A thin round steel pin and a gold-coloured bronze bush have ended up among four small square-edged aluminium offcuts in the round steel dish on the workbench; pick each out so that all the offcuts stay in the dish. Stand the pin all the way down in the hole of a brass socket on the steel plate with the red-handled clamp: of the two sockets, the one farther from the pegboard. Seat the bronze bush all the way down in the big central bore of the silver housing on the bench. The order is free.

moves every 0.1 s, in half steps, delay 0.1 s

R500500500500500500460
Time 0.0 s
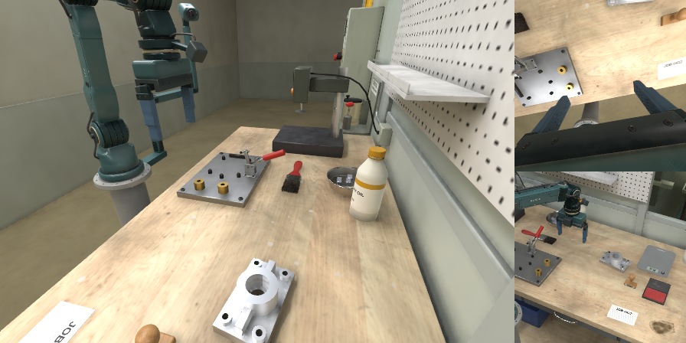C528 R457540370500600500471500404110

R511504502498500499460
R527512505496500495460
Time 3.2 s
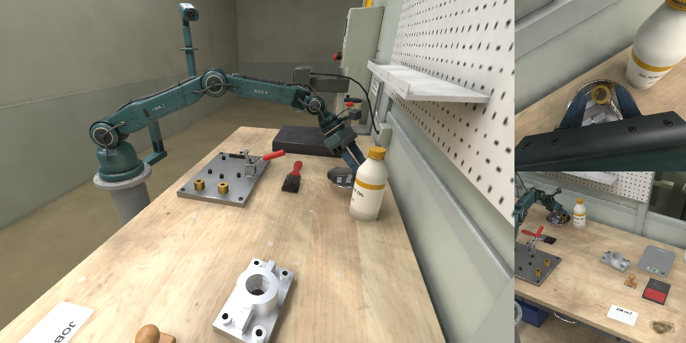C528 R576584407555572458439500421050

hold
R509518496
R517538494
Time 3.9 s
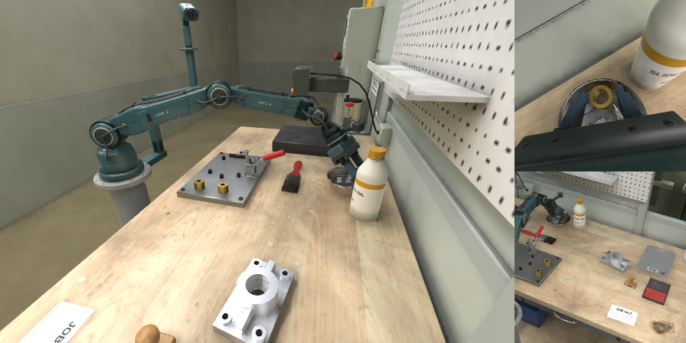C528 R579593406555572458439500421050

R502514501
hold
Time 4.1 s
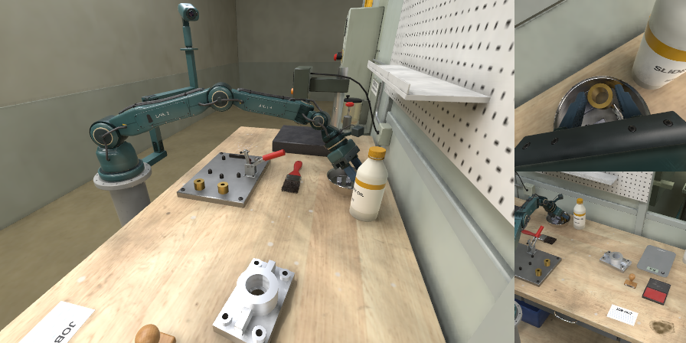C528 R579596406555572458439500421050

hold
R500500500500500500460
R500500500500500500460
R500500500500500500460
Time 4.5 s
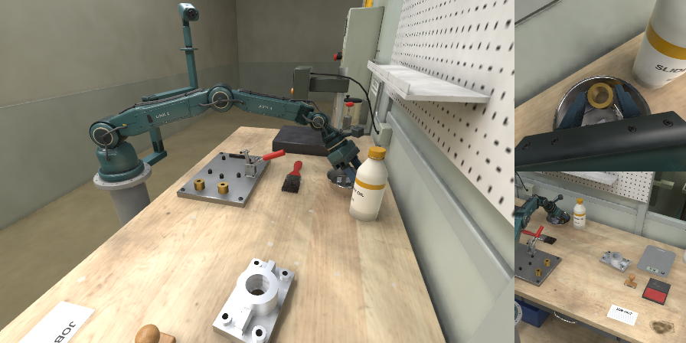C528 R580596406555572458439500421050

hold
R500500500500500500490
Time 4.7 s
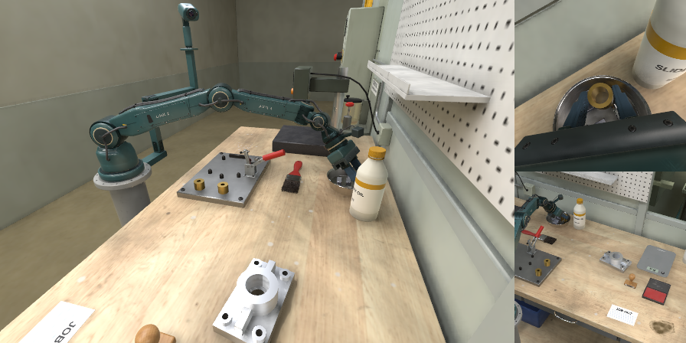C528 R580596406555572458439500421040

R500500500500500500490
R500498500500500500490
R500488500
R500476500
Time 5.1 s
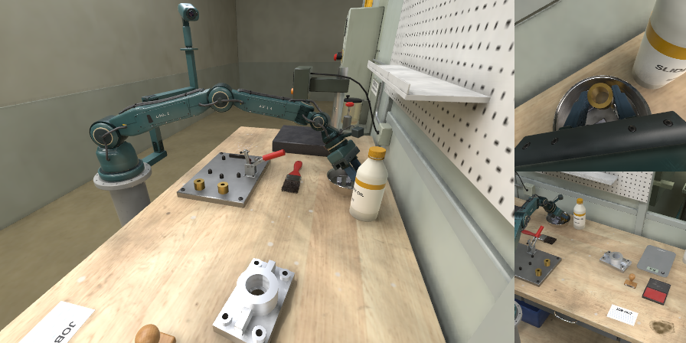C528 R580596406555572458439500421040

R500458500
R497448501
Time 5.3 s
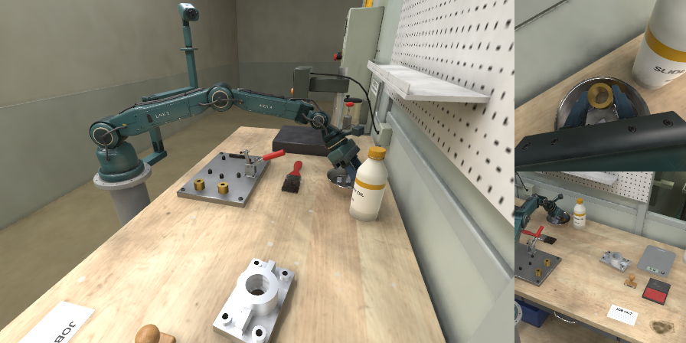C528 R580593406555572458439500421040

R492446502
R491454504
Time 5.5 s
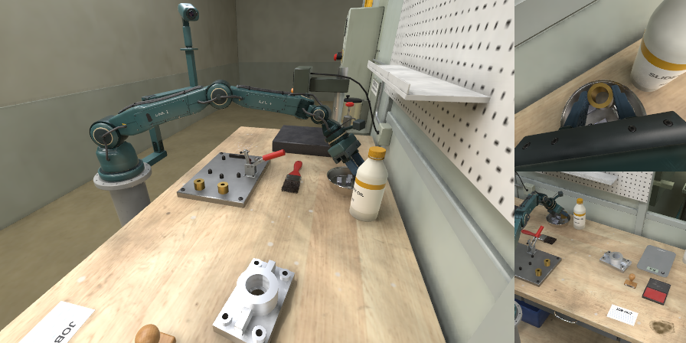C528 R579589406555572458439500421040

R495470501
hold
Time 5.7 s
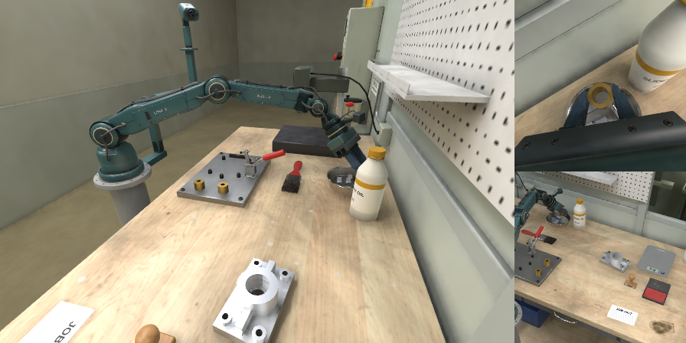C528 R578583406555572458439500421040

hold
hold
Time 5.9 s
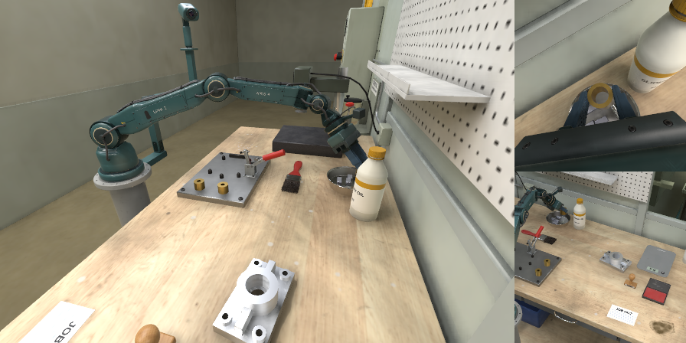C528 R578583406555572458439500421040

R492482493497496501500
R483464485497488501500
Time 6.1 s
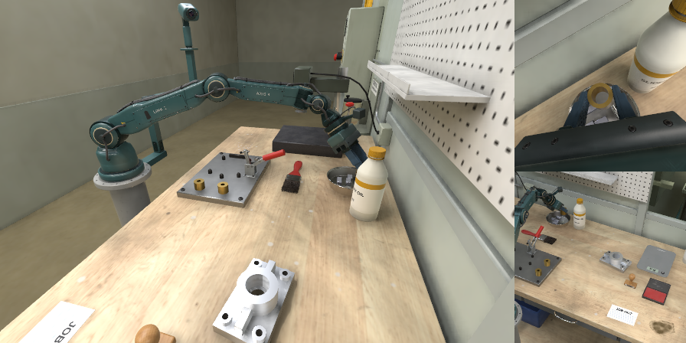C528 R578582406555572458440500420040

R471442475496482502500
R458434473498478503500
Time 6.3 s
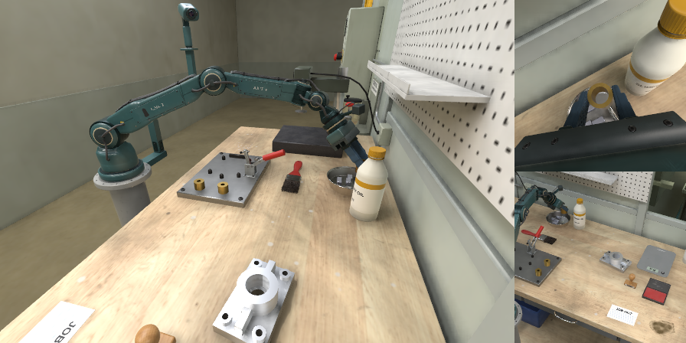C528 R575577403557572460445498417040

R442428477498474503500
R425430478499472502500
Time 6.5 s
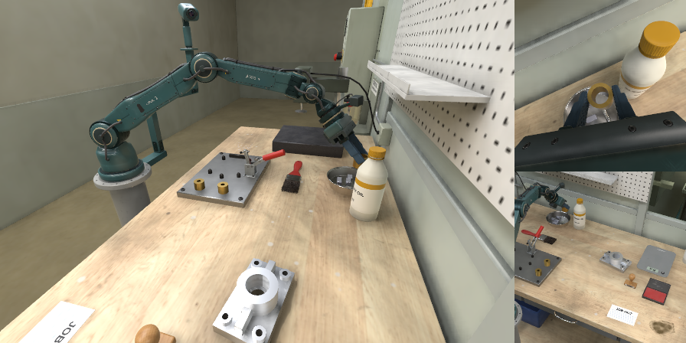C528 R572572402559572463450497414040

R409438480499472502500
R401446478502476501500
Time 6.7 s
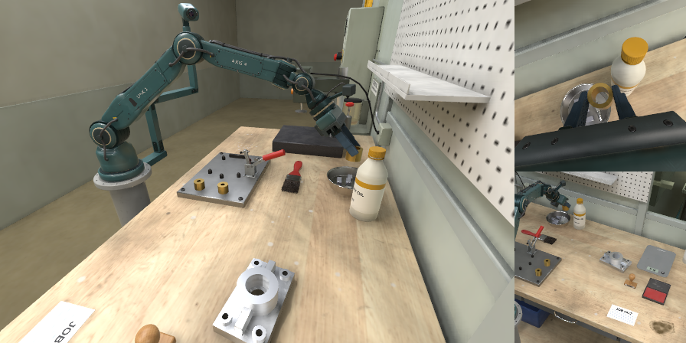C528 R562564399563572470461497408040

R396458463505482499500
R396474447509490496500
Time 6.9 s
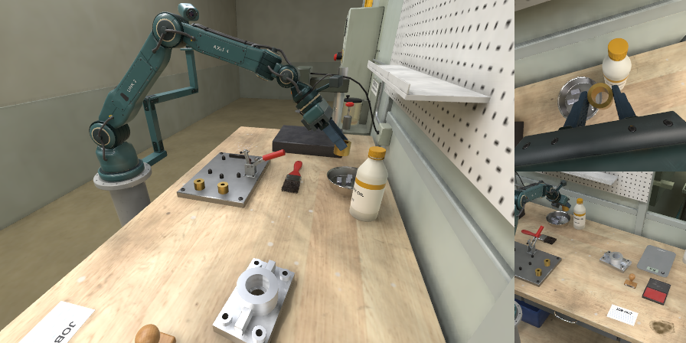C528 R554560397564572475466497406040

R408490428510498495500
R419500414512506496500
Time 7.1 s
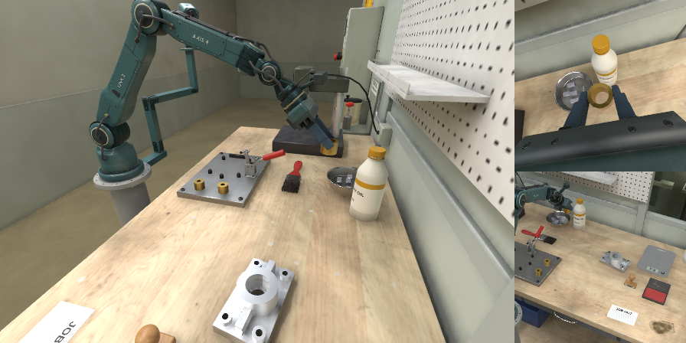C528 R544558392566572479469501405040

R430508402512512496500
R437512395513516494500
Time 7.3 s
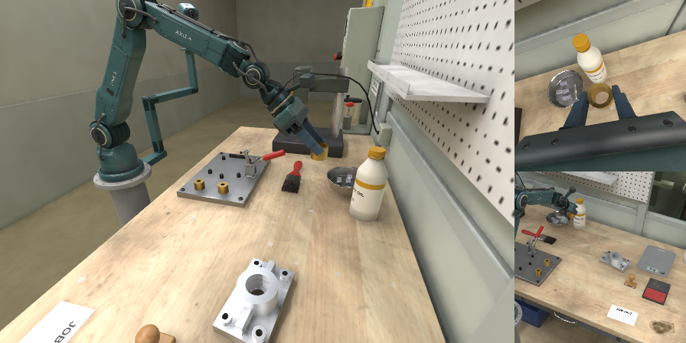C528 R536558383567572480466505406040

R447518391513520494500
R451520387513522494500
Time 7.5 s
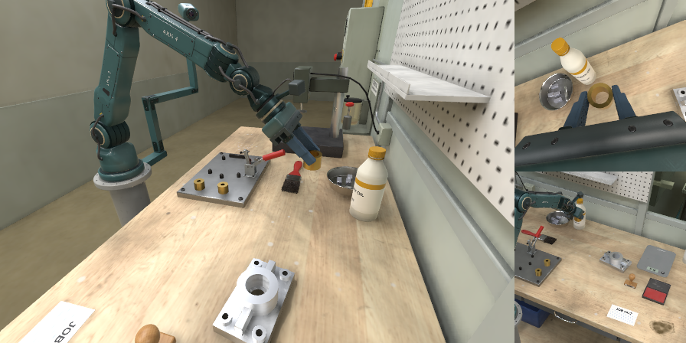C528 R530560373567571480461510408040

R455522389510524495500
R453524388510524495500
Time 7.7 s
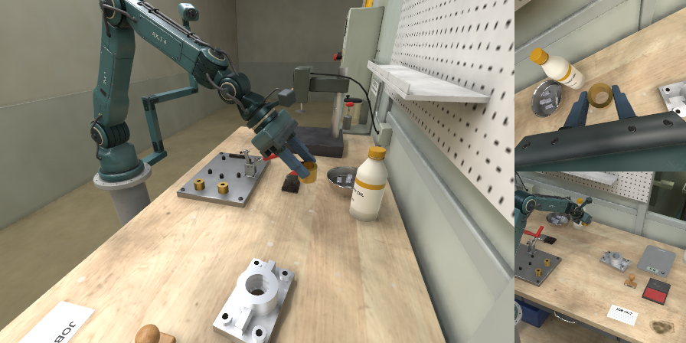C528 R526562362567571477455515412040

R454524391510524495500
R453524392511524493500
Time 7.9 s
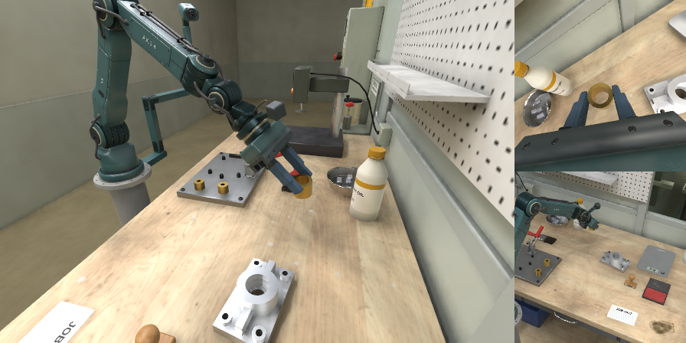C528 R521564351566570474448519417040

R447524398510524492500
R440526401510522492500
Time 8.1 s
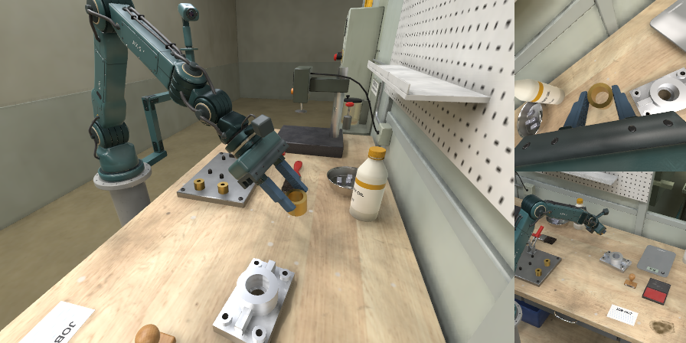C528 R517567340566570472442524422040

R442526414509520493500
R447526429506516494500
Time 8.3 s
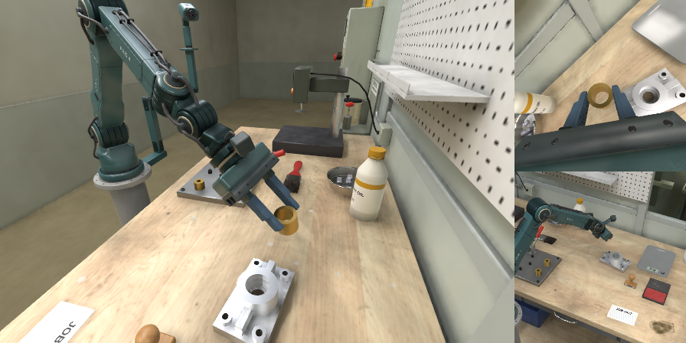C528 R509570329566569469436529429040

R458528446504510498500
R464530462501506498500
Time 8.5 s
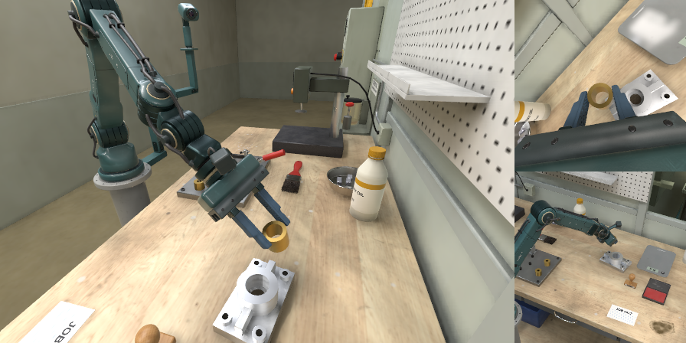C528 R505573323565568467434530432040

R477526477
R484520488
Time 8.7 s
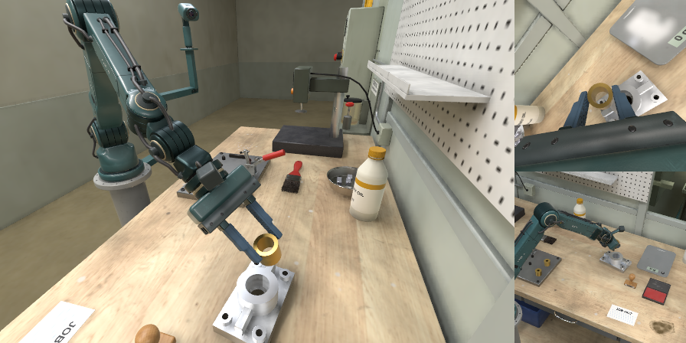C528 R503575321565568466433531433040

R491510495
R497504498
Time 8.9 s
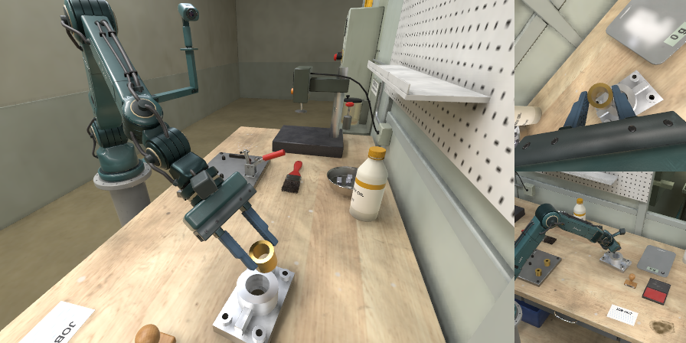C528 R501577320565568466433531433040

hold
hold
hold
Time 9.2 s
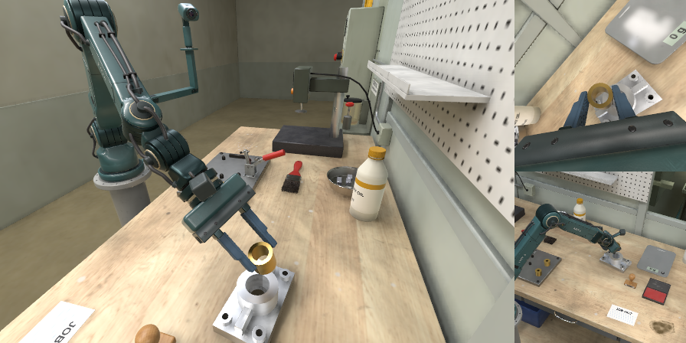C528 R501577320565568466433531433040

R491512495
R486528489502500501500
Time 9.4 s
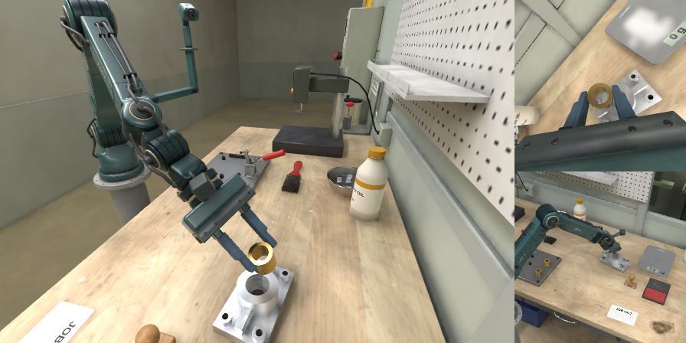C528 R501577320565568466433531432040

R484536488
R491532492
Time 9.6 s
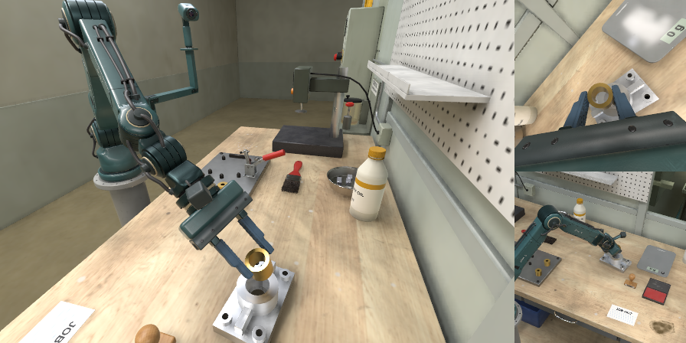C528 R499581318565569467433531433040

R495524497
R497518501
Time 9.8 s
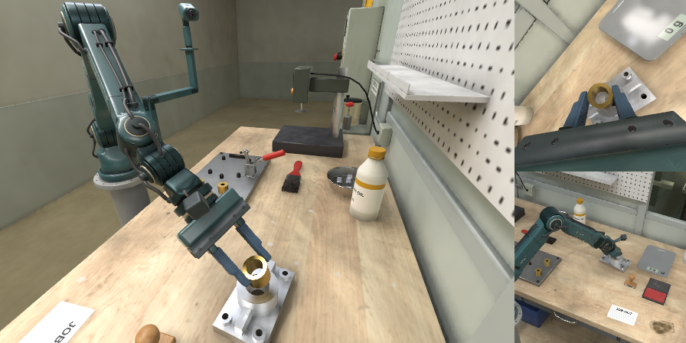C528 R498584318565569467433531433040

R497508498
R495504497
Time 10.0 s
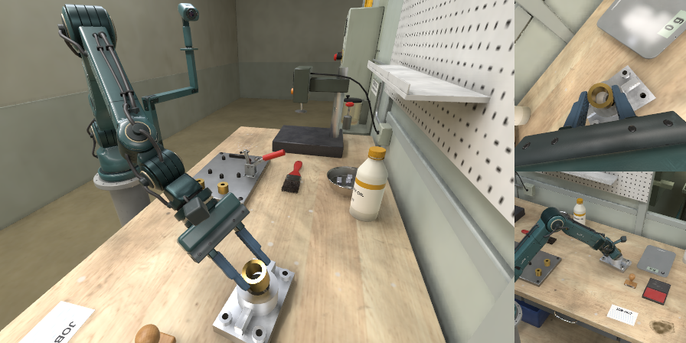C528 R498586318565569467433531433040

R496502495
hold
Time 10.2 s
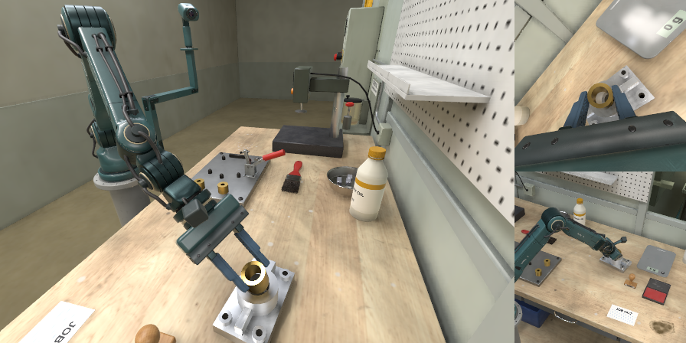C528 R498586317565569467433531433040

R498500499496500502500
R500500500490500508500
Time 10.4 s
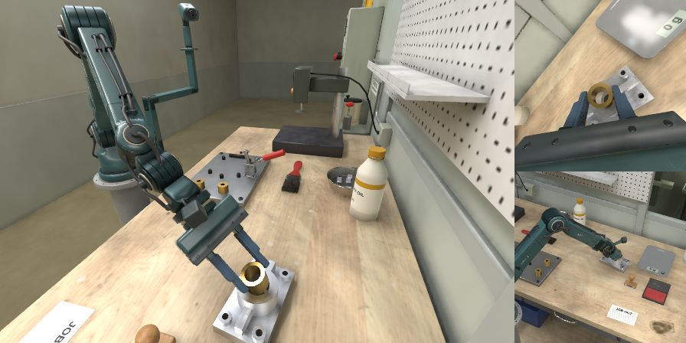C528 R498586317564569466433530433040

R501502503487500513500
R501504503485500517500
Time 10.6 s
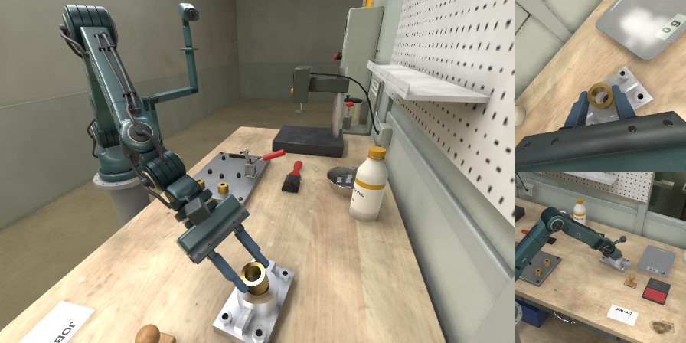C528 R498586317562569464432526432040

R501504503482500517500
R503506502482500517500
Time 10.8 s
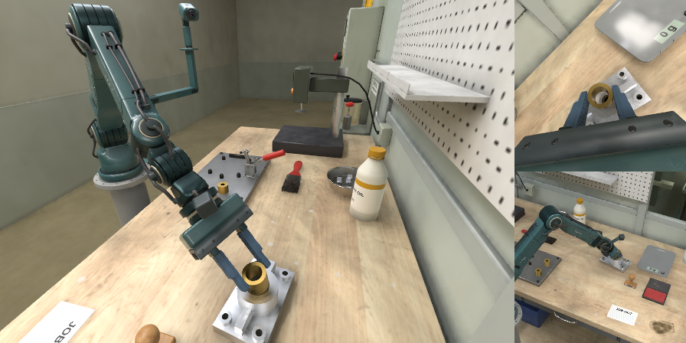C528 R498586317559571460431518430040

R502508501486500515500
R501510503487500513500
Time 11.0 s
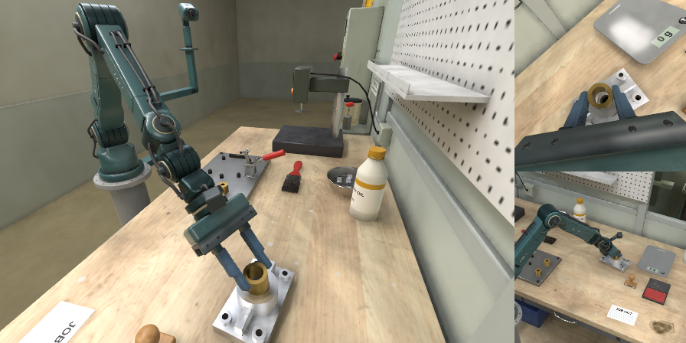C528 R499587318553572456430509429040

R502508504489500510500
R502510504490500508500
